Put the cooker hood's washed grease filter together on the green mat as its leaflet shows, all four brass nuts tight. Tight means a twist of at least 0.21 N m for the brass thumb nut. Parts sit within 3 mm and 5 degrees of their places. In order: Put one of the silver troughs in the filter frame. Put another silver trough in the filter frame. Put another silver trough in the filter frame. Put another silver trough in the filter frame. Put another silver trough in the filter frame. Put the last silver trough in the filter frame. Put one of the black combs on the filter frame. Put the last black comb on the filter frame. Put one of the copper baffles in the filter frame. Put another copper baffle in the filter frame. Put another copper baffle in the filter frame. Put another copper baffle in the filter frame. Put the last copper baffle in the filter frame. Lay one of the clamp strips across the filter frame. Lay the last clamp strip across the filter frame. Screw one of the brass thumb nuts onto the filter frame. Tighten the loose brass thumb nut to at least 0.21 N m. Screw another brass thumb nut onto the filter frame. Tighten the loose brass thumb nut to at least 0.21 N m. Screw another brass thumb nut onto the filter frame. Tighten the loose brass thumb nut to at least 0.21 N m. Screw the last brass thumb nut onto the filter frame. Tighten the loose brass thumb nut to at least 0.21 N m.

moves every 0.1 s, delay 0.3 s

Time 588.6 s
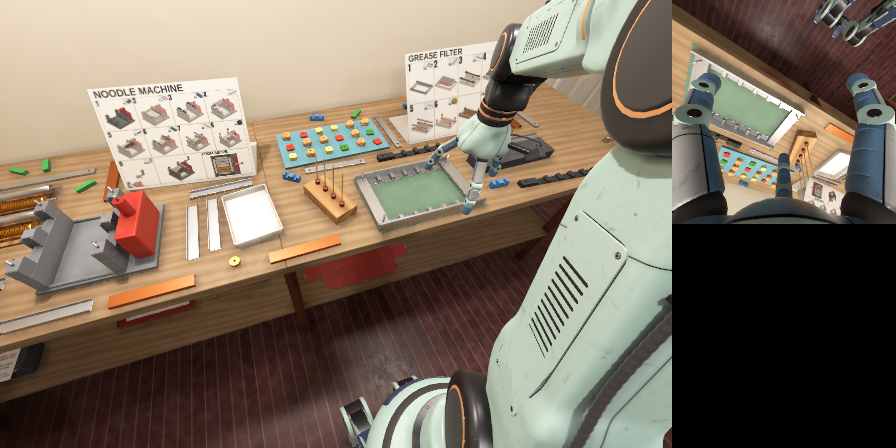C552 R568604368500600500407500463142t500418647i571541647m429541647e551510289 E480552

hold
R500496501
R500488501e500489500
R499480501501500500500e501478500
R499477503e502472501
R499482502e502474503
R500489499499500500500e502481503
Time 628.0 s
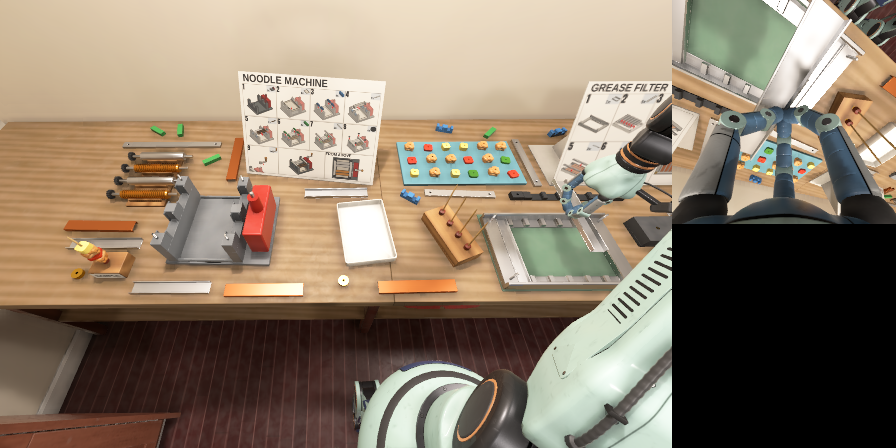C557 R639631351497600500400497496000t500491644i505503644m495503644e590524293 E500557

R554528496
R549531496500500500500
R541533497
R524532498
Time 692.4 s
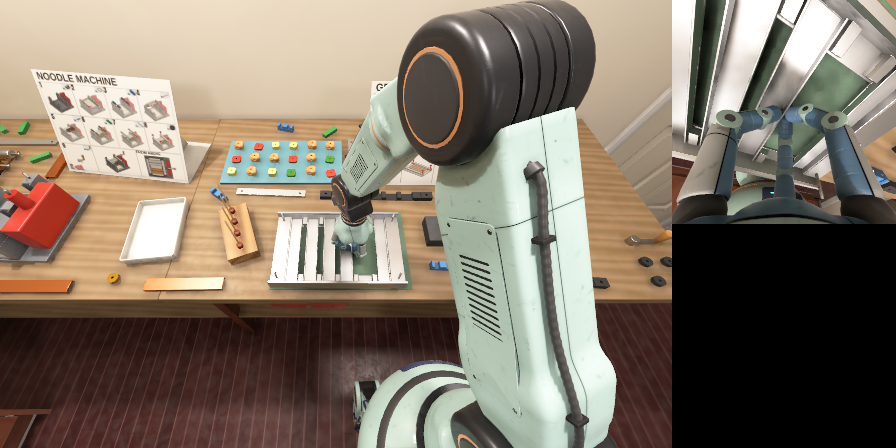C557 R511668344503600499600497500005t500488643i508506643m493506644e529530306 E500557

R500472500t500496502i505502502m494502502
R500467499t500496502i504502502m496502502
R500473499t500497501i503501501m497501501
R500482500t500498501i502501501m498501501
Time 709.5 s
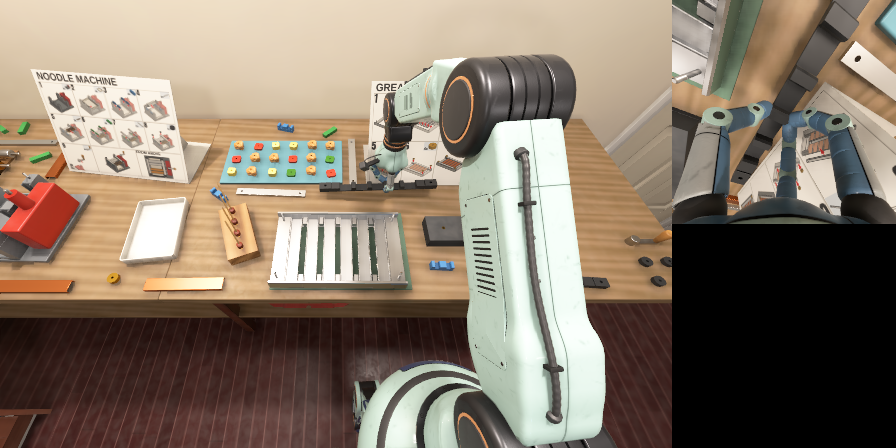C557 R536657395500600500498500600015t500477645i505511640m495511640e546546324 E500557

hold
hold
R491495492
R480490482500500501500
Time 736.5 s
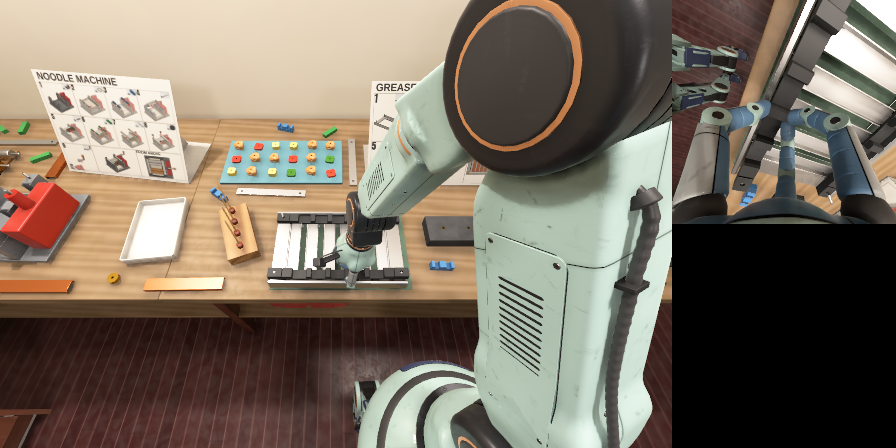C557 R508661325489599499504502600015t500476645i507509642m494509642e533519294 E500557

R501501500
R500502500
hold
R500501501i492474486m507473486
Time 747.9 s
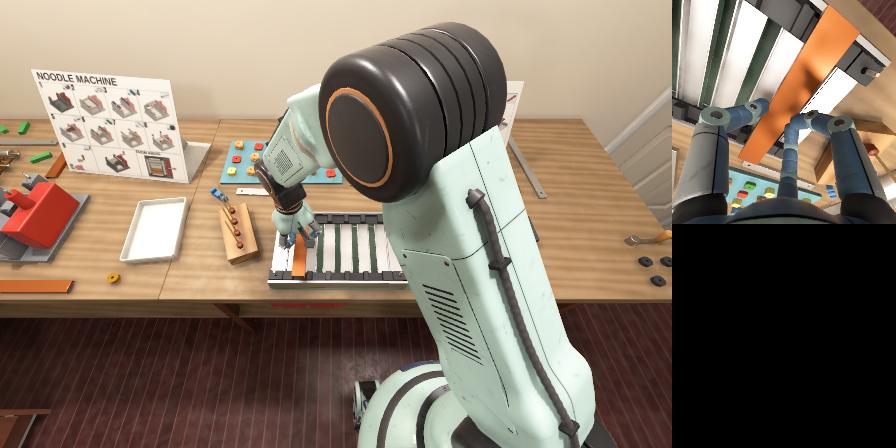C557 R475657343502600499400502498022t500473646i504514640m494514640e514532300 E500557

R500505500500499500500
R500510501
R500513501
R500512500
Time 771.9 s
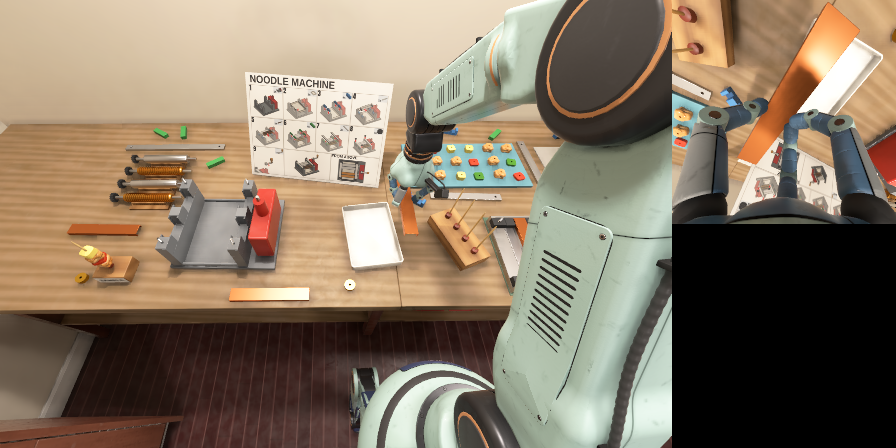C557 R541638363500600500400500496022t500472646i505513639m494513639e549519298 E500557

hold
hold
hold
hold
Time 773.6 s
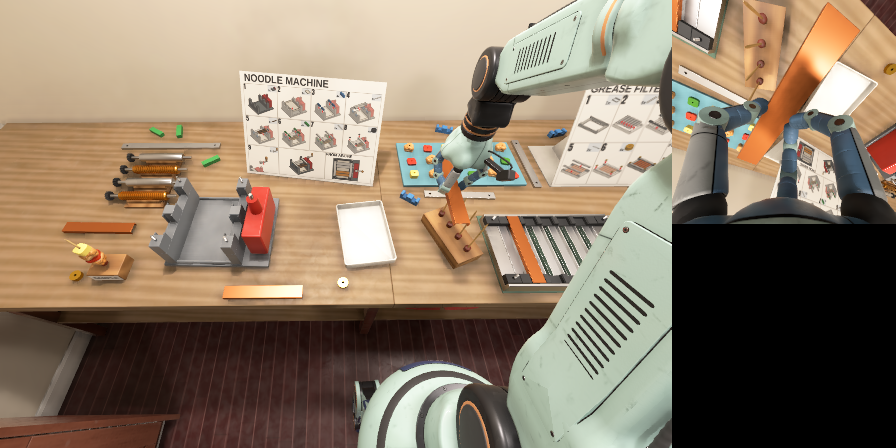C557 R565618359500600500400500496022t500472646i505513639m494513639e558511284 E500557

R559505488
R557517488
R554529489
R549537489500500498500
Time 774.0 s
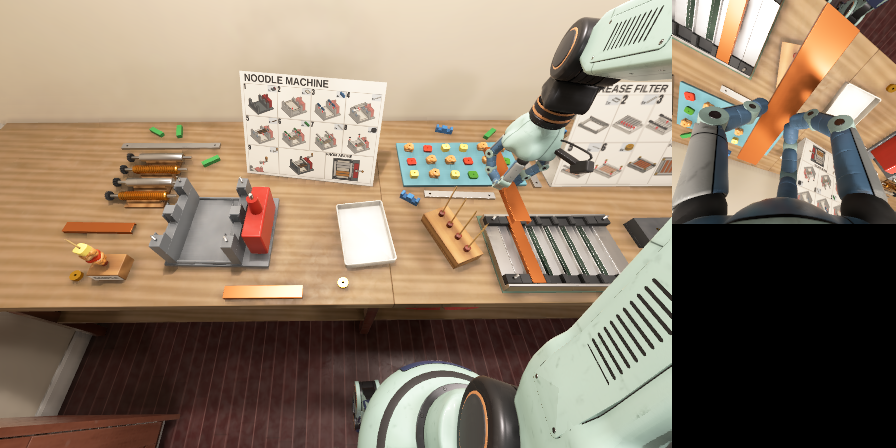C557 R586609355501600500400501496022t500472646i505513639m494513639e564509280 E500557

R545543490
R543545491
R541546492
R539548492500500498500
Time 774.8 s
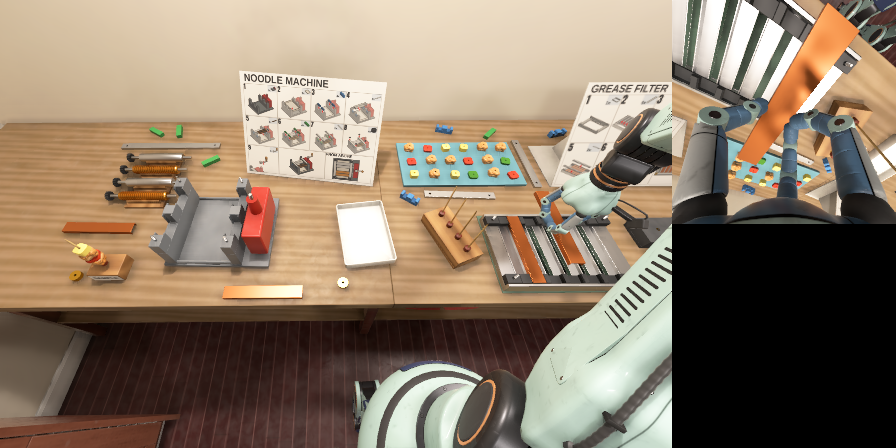C557 R631640346502600499400502496022t500472646i505513639m494513639e587523293 E500557

R500517500
R500506501500500499500
R500501500
hold
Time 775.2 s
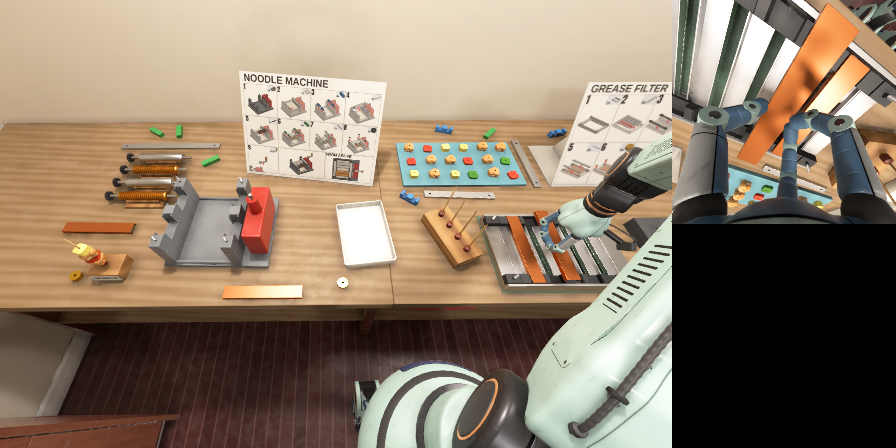C557 R639656344503600499400503496022t500472646i505513639m494513639e596532299 E500557

R499500500
R497501502
R495502504499500500500
R495502504
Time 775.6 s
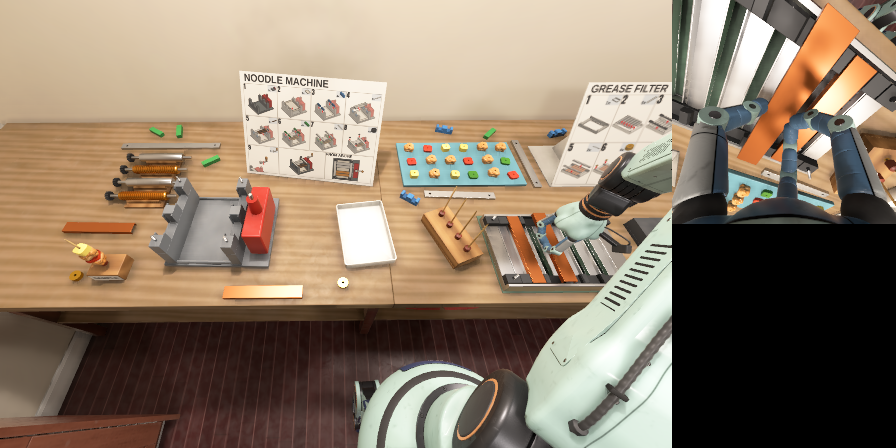C557 R639658344504600499400504496022t500472646i505513639m494513639e597533300 E500557

R496503504499500500500
R497508502
R499512500
R500510500
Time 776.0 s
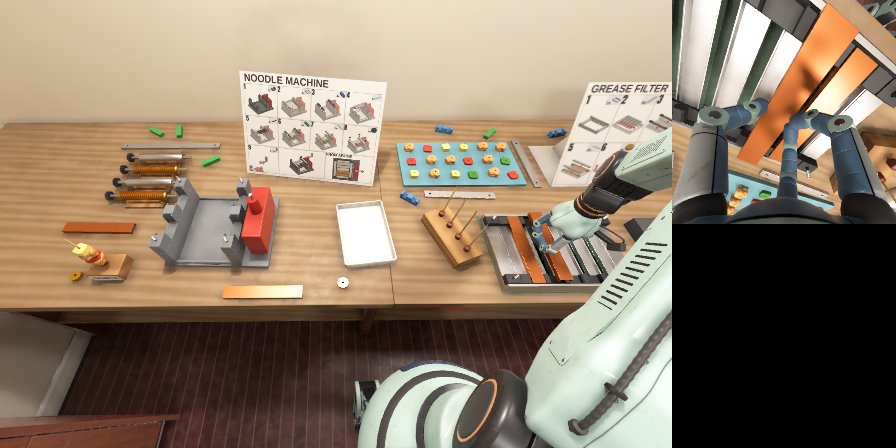C557 R637659346504600498400504496022t500472646i505513639m494513639e596533301 E500557

R501508500
R500505500
R500503500
hold
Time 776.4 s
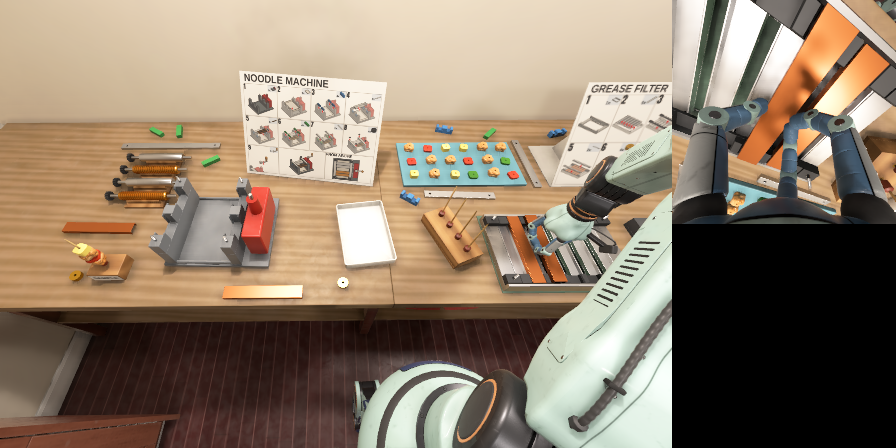C557 R636663346504600497400504496022t500472646i505513639m494513639e597535303 E500557

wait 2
Rt500520492i489490492m511490492
R500500500t500501500i499500500m501500500
Rt500498500i502501500m498501500
Rt500496500i503502500m497501500
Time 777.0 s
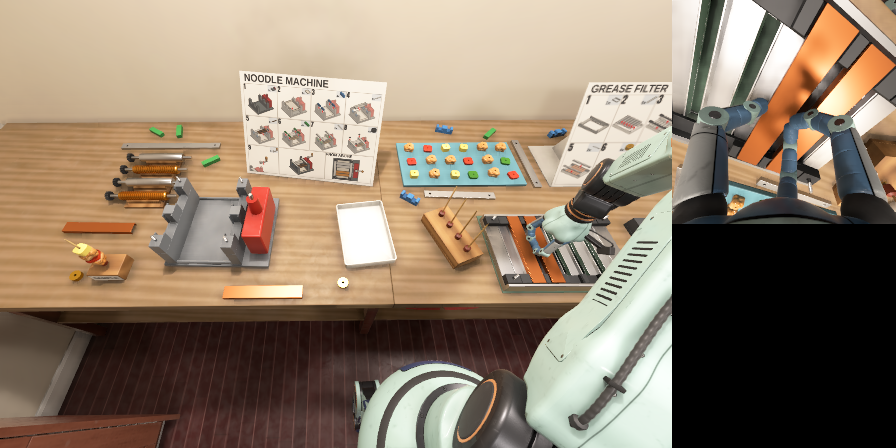C557 R637664346504600497400504496022t500472646i505513639m494513639e597536304 E500557

Rt500495499i510503502m490503502
Rt500495500i515502505m486505505
Rt500499500i516501505m482503506
Rt500502501i513503505m482505506
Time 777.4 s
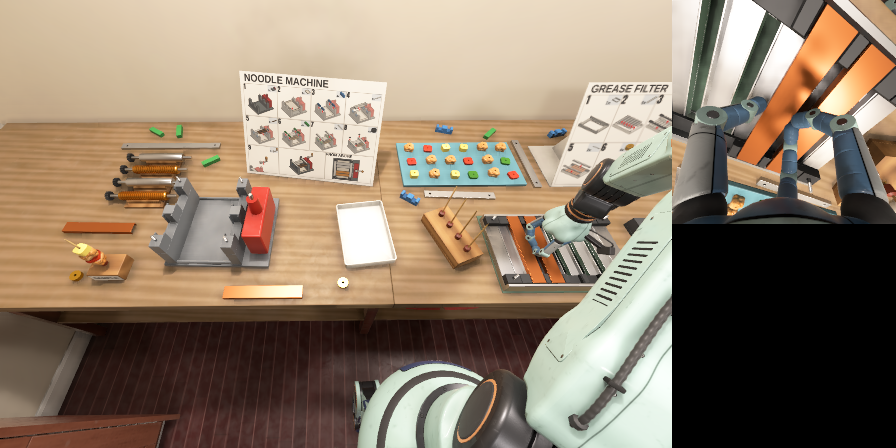C557 R637664346504600497400504496027t500468647i507515640m492515640e597536304 E500557

Rt500502500i510501503m482504504
Ri508500502m484504503
Ri507500501m487503502
R499499501i505500501
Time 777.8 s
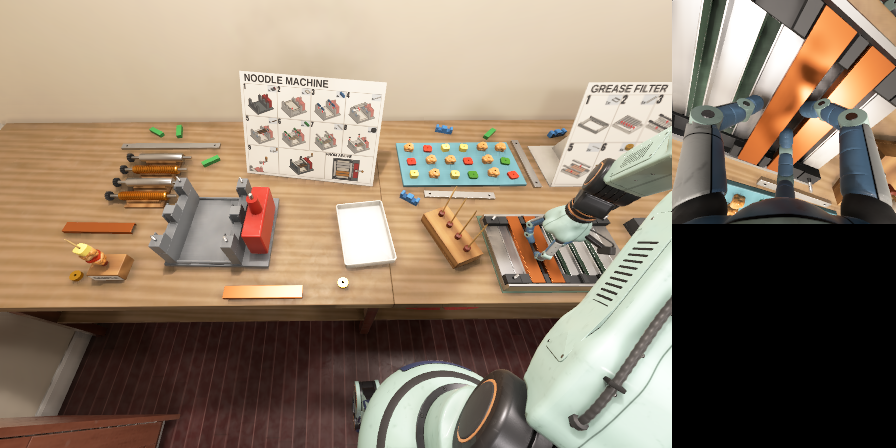C557 R637664346504600498400504496044t500466647i523516645m478515645e597536304 E500557

R499496501
R499491501m495504501
R500483500i498500499m499503500
R500472499i496500499m505501500
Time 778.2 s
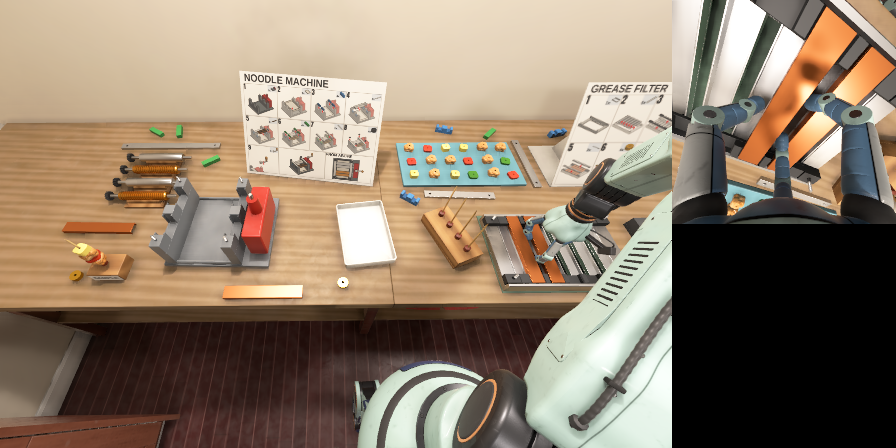C557 R637664346504600498400504496055t500467646i531517647m466516647e597536303 E500557

R500469499m508498499
R500472500m508498499
R500481500m505498499
hold
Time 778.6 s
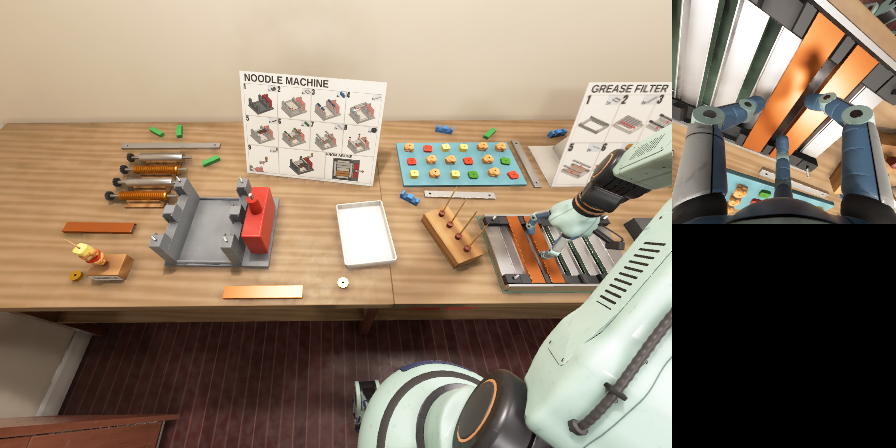C557 R637656346504600498400504496057t500467646i531517647m463519648e595532300 E500557

hold
R500500501
hold
R495496496500499500500t500496500i503502500m497502500
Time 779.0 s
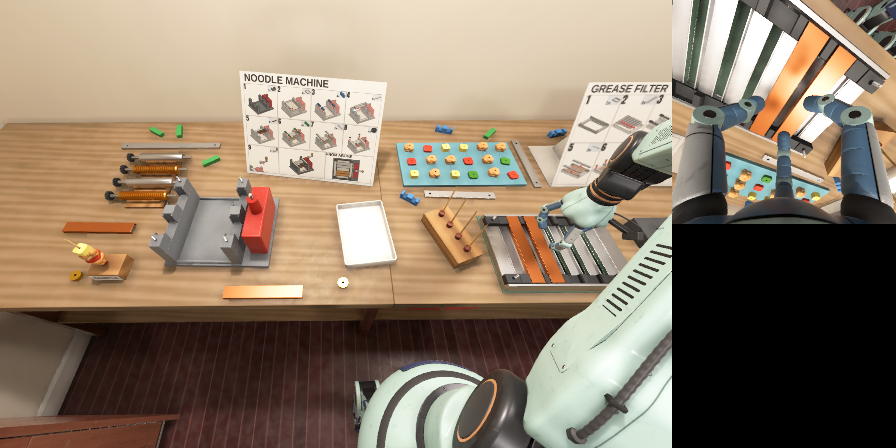C557 R637648346504600498400504496051t500467646i529517646m471517647e592528297 E500557

R486489487500495500500
R474481478500491501500
R464475470500488501500
R458472466499487501500
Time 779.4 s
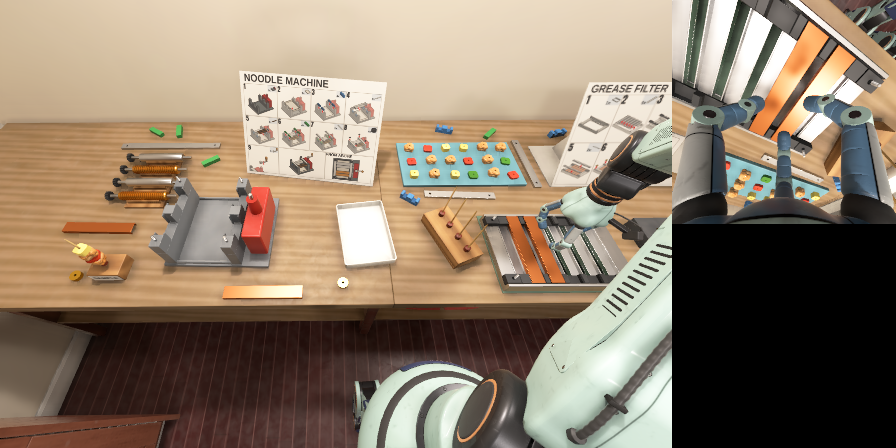C557 R636647345504600497400504496052t500466646i529517646m470517647e591527297 E500557

R454471466499486501500
R451473468499486501500
R449476469499486501500
R448480472499486502500
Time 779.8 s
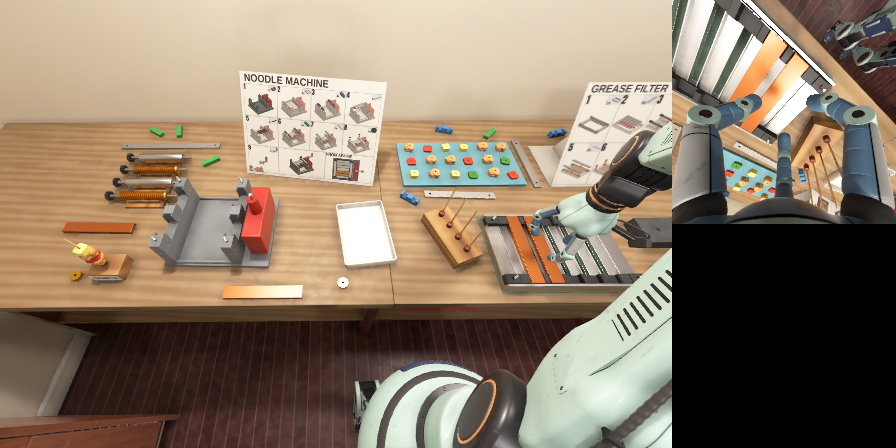C557 R624639335504600498402504482058t500463646i532519647m468519647e580515285 E500557

R446482475499486502500
R442485477499485502500
R441489480499486502500
R440493484499486502500
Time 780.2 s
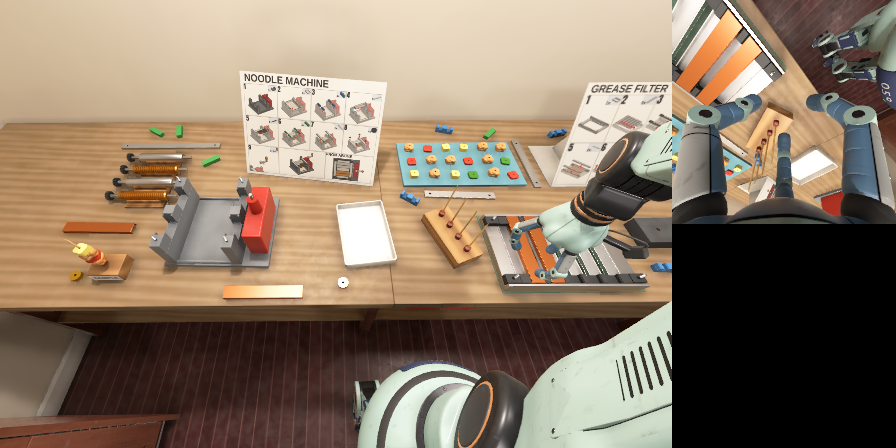C557 R601627320504600499409503460058t500463646i532519647m468519647e564505266 E500557

R437497487499485502500
R437501491499486502500
R438503494499486502500
R437505497500486502500
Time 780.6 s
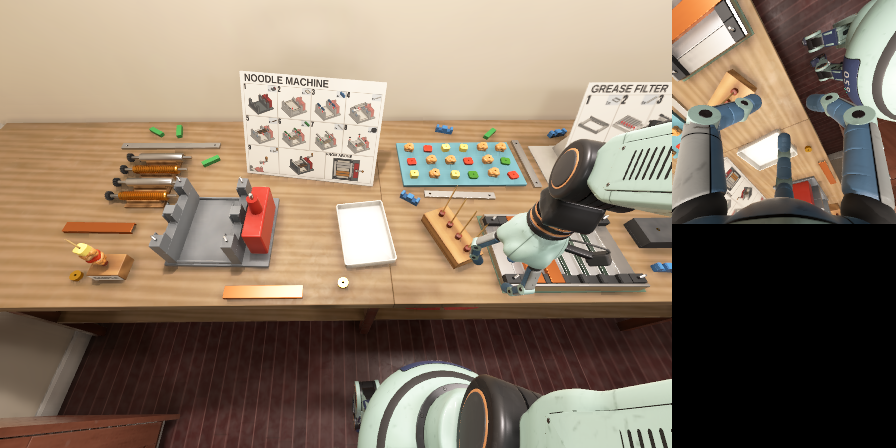C557 R576622310503600499419502441058t500463646i532519647m468519647e554502248 E500557

R436507498500486502500
R435510500499486503500
R437511503499486503500
R437513505500486502500
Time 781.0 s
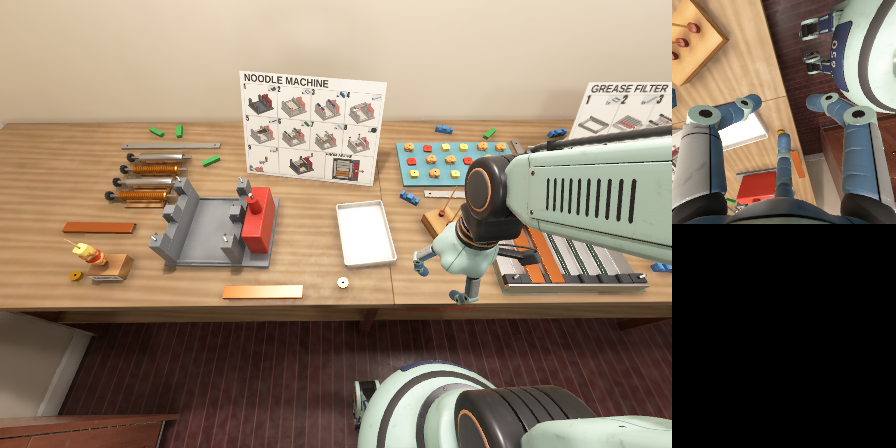C557 R549623306504600499434502425058t500463646i532519647m468519647e556502243 E500557

R436514506500485502500
R437515507500486503500
R438517508500486502500
R437518509500486502500
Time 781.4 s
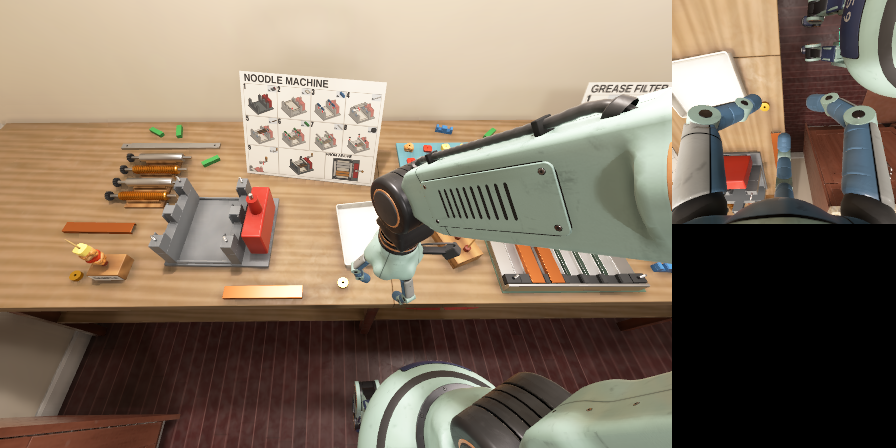C557 R521627306503600499451501413058t500463646i532519647m468519647e552503255 E500557

R439518509500486502500
R438519509500486502500
R439519510500486502500
R441519509500486502500
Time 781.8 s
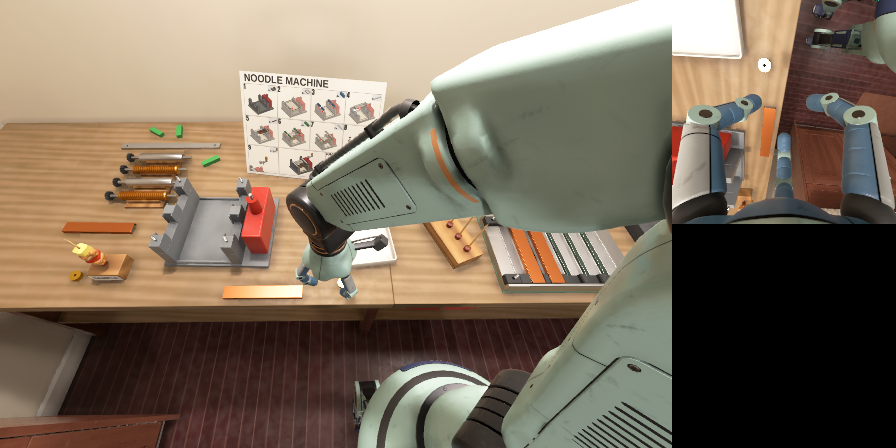C557 R495634309502600500471500404058t500463646i532519647m468519647e537507269 E500557

R446519508500487502500
R461521506500490502500
R480526503500494501500
R494522502500497501500
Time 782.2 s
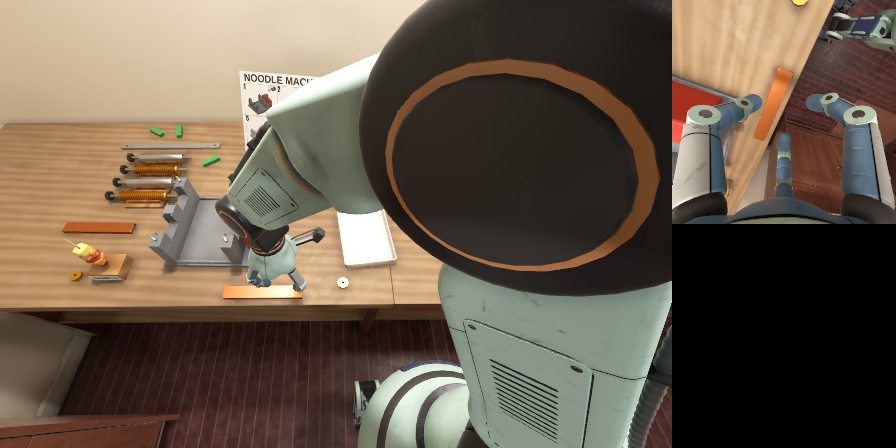C557 R469642312501600500492500400058t500463646i532519647m468519647e518517279 E500557

R499510501
hold
hold
R494513495501499500500
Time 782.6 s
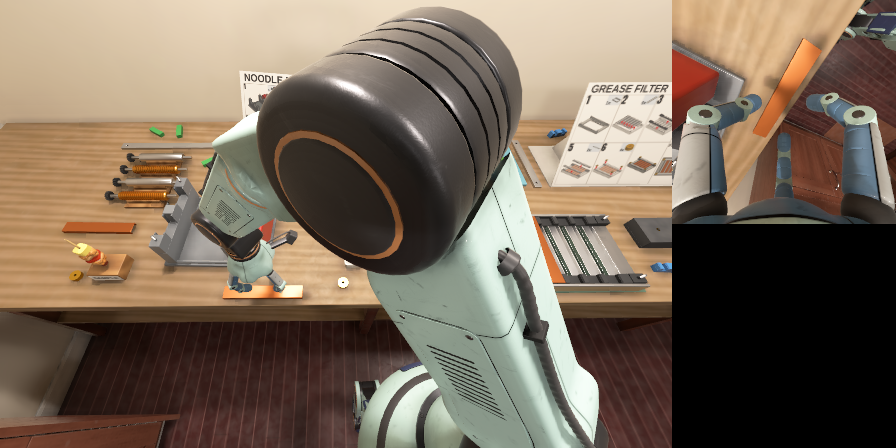C557 R459651313501600499502499400058t500463646i532519647m468519647e508524283 E500557

R488525491
R488530491
R491528494
R495524497501499501500
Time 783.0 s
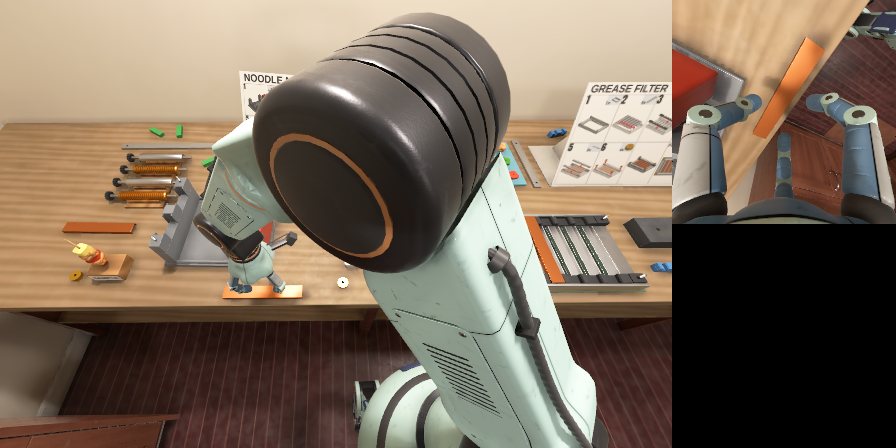C557 R457654313500600500503500400058t500463646i532519647m468519647e506526284 E500557

R499519499
R501514500
R500510500
hold
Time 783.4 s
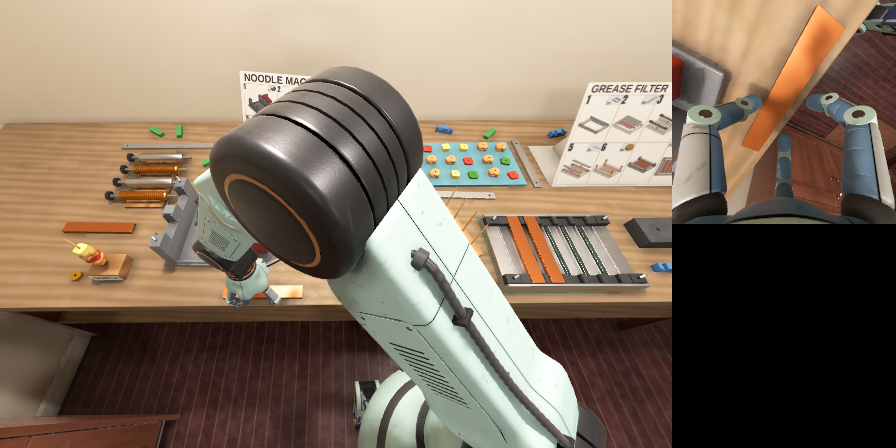C557 R454665310500600500504500400058t500463646i532519647m468519647e499533286 E500557

R500503500
hold
hold
Rt500512500i490495500m510494500
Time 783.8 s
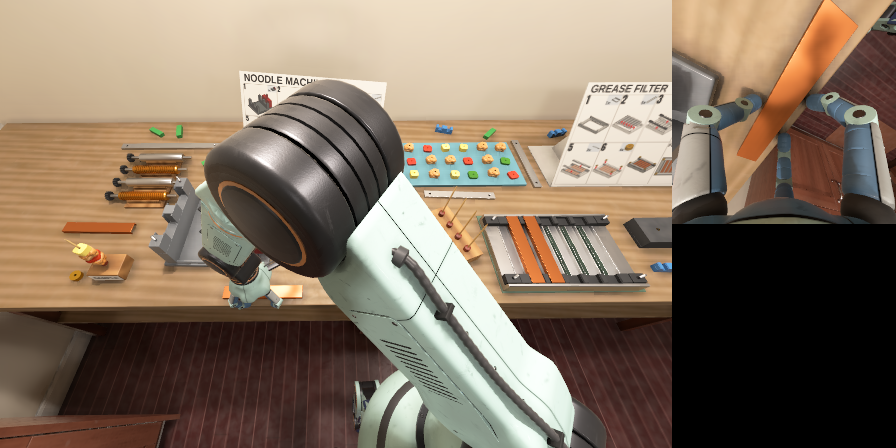C557 R453670310499600501504501400058t500463646i532518646m468518646e497535287 E500557

hold
Ri490494500m510494500
Rt500495500i501500500m510494500
Rt500507497i493495497m508495497
Rt500523491i477486488m523486488
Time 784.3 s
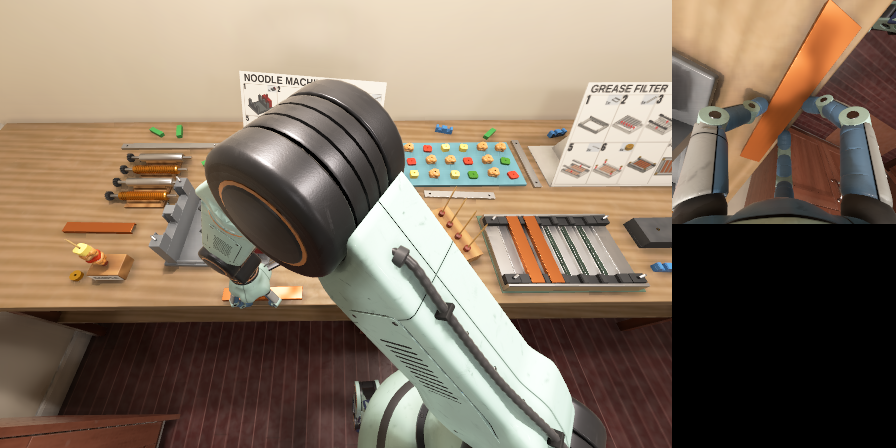C557 R453670310499600501504501400046t500471647i527516646m473516647e497535287 E500557

Rt500535483i464479476m535479475
Rt500537480i466477473m534477472
R501501499t500539478i478477481m521477480
R501499499t500538479i484477485m516477484
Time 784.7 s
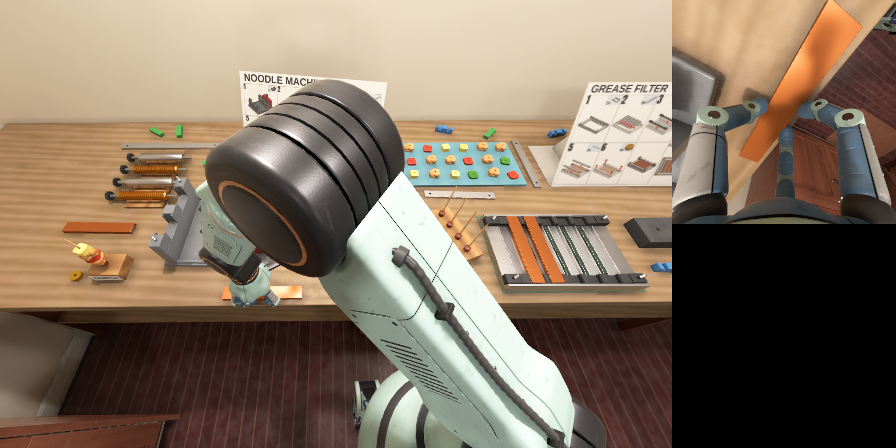C557 R453670310499600501504501400030t500472646i515514643m486514643e497535287 E500557

R501496499i481479482m520479481
R500491500i481478480m520478480
R500483500
R500474500t500537479
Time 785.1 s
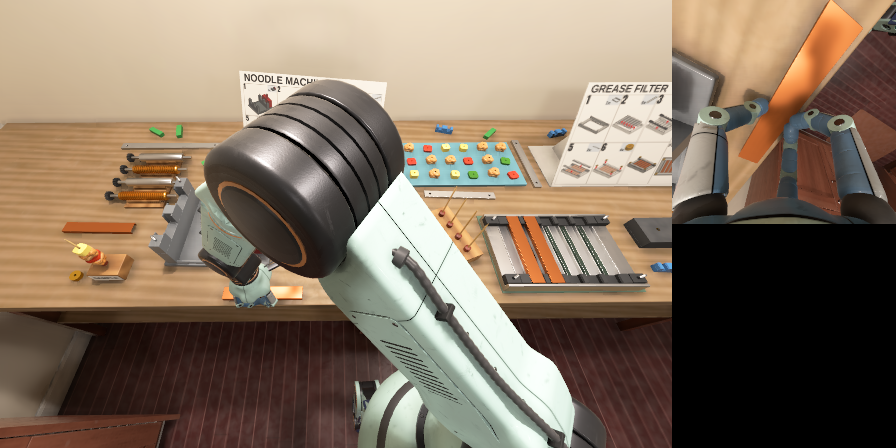C557 R454670310500600501504501400022t500472646i505514640m494513640e497535287 E500557

R500468500
R501467500
R501475500
R500488500
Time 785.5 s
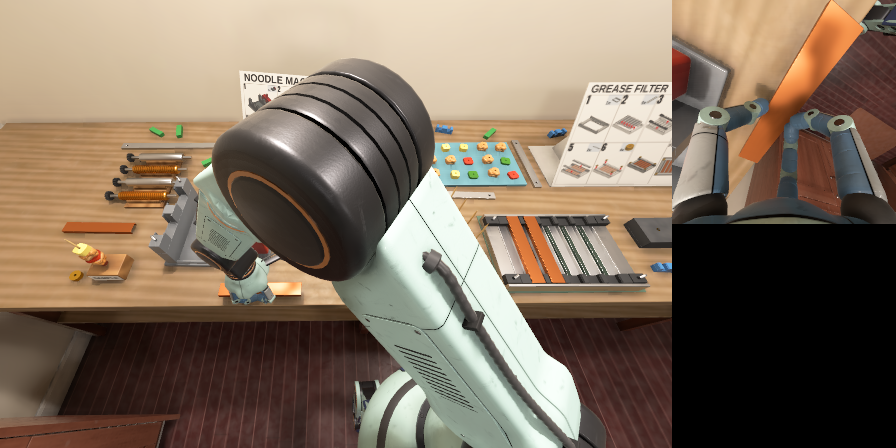C557 R454661310499600501504501400022t500472646i505514640m495514640e500531285 E500557

hold
hold
R500500500
R507496501499502500500
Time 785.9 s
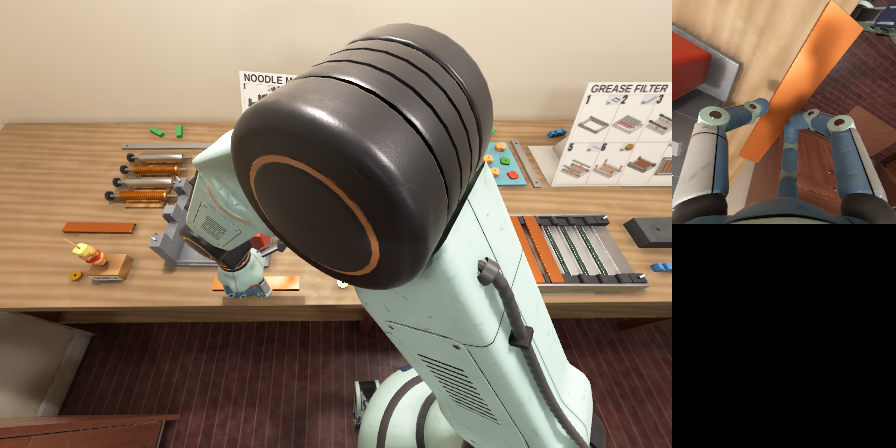C557 R454653310499600501504501400022t500472646i505514640m495514640e505525281 E500557

R518489503500505500500
R532481505500507500500
R545473507500510499500
R552469508500512499500
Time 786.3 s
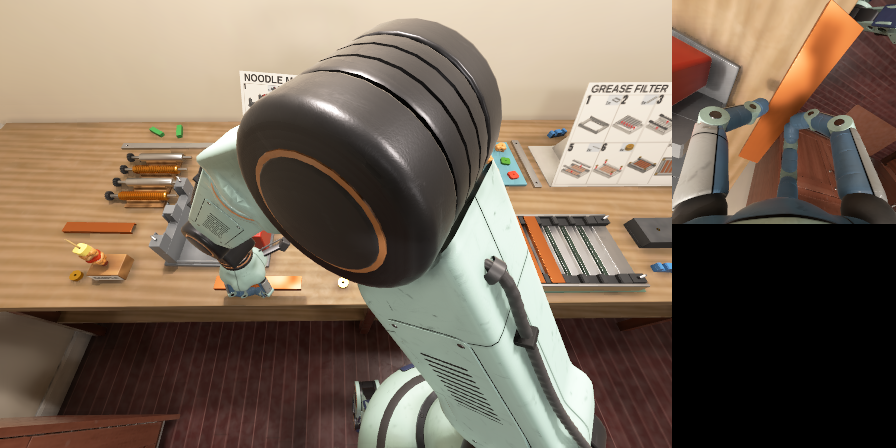C557 R456651310500600500502500400022t500472646i505514640m495514640e506525282 E500557

R553469508500513499500
R553469509500513499500
R552470508499512499500
R553469508499512499500
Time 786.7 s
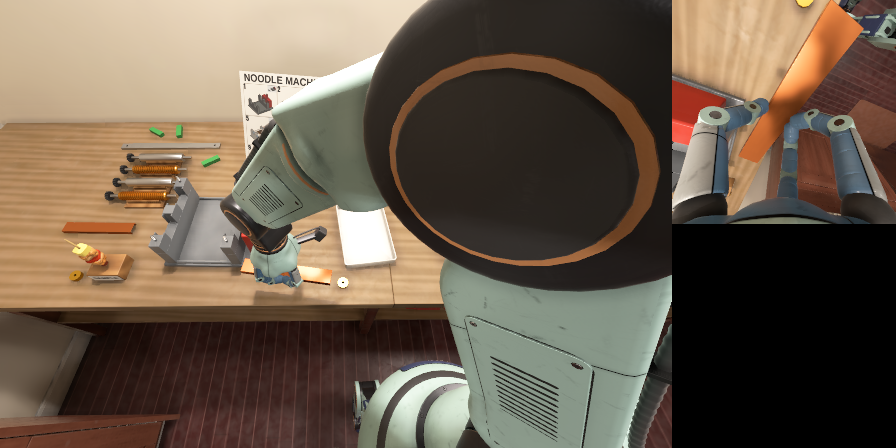C557 R475640314500600501486501401022t500472646i505514640m495514640e521515278 E500557

R554468509500513498500
R554468509500513498500
R553469509500512499500
R554470509500512499500
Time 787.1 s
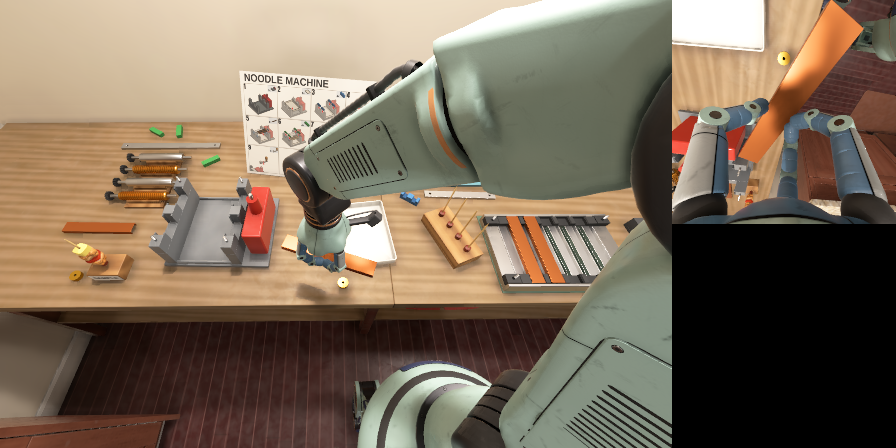C557 R498626318500600500468500405022t500472646i505514640m495514640e539507270 E500557

R554472509500513498500
R556475510500513498500
R557480510500512498500
R560486510500512498500
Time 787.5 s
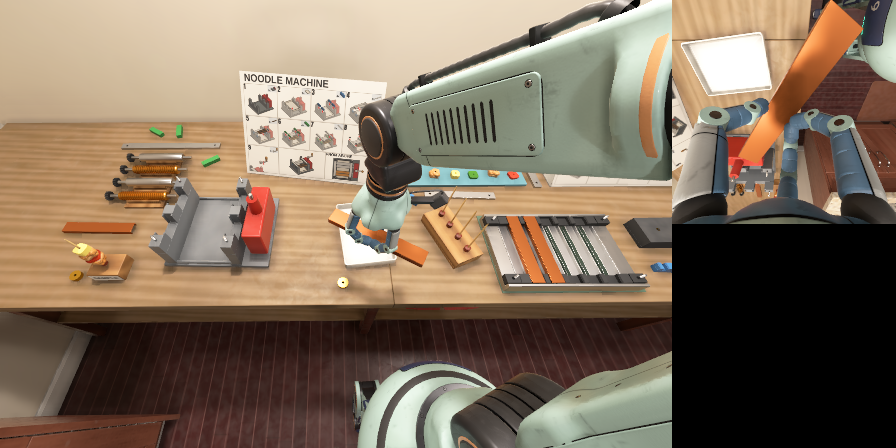C557 R521613322500600500451500413022t500472646i505514640m495514640e551503258 E500557

R561492511500513498500
R560498511500513498500
R562504511500513498500
R560511510500512498500
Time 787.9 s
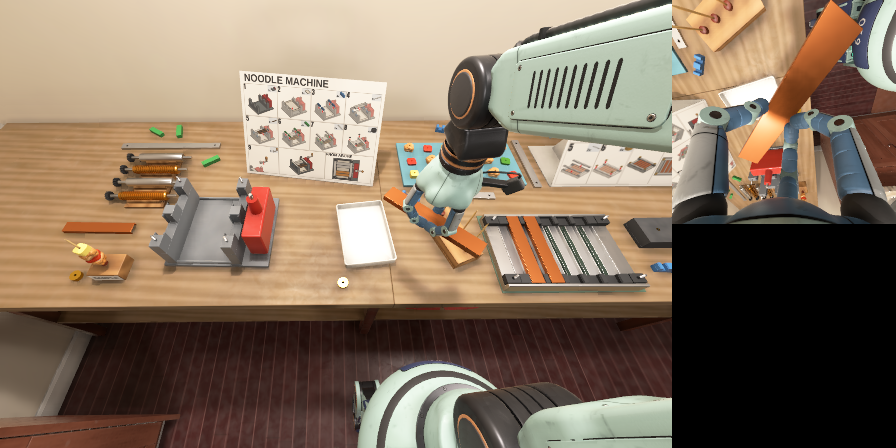C557 R543606327501600500437501422022t500472646i505514640m495514640e555502251 E500557

R560517510500512498500
R558521510501512498500
R557525510501513498500
R555528510500513499500
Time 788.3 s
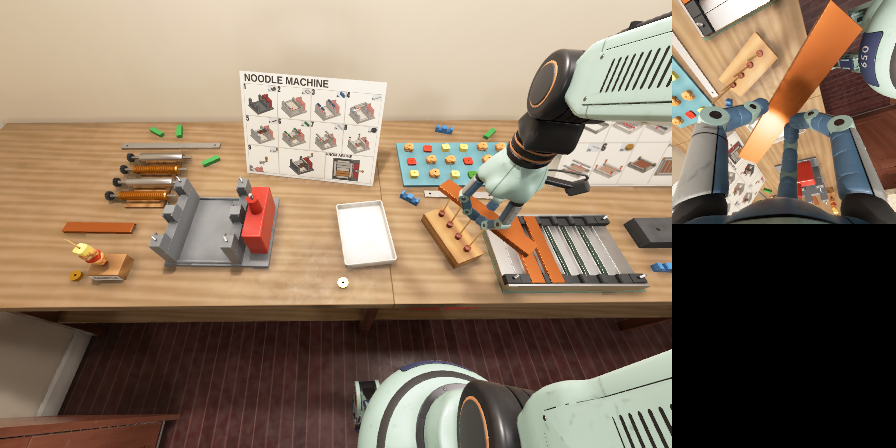C557 R572608332501600500422501437022t500472646i505514640m495514640e555503256 E500557

R557530510500513499500
R557530509501513498500
R556529509501512498500
R555529509501512498500
